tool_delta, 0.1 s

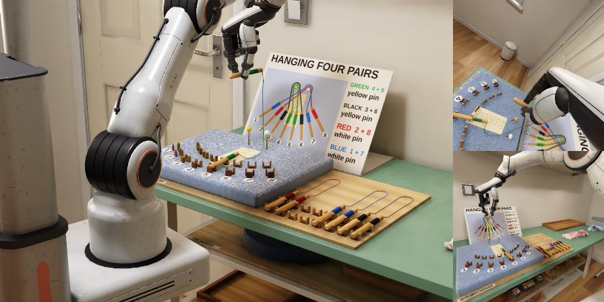R 34 440 1926, 0 100 -1, -71 0 71, 0, tips 22 50 177, 23 80 178, 9 64 89, -15 61 80, -31 59 72. Camera 713, 0 33 94, 100 0 0

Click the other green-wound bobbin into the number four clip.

R499514524500499502501t503516495i502484494m500500500r501500500l501499501
